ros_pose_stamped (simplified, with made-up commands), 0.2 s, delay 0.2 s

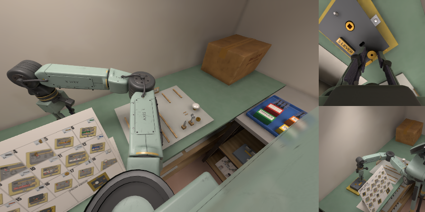R 718 165 83, 0 1 -100, 78 -63 0, 32. Base. Head -30 48. Camera 224 -39 535, 58 -34 -74, -50 -87 0
pose: {position: {x: 0.7178, y: 0.1647, z: 0.0828}, orientation: {x: -0.902, y: -0.431, z: -0.002, w: 0.003}}
gripper: {position: 0.0318}
base: {forward: 0.0000, left: 0.0000, turn_left: 0.000}
head: {pan: -0.524, tilt: 0.836}

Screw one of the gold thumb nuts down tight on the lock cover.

pose: {position: {x: 0.7191, y: 0.1653, z: 0.0827}, orientation: {x: -0.903, y: -0.430, z: -0.002, w: 0.003}}
gripper: {position: 0.0179}
base: {forward: -0.0001, left: 0.0000, turn_left: 0.000}
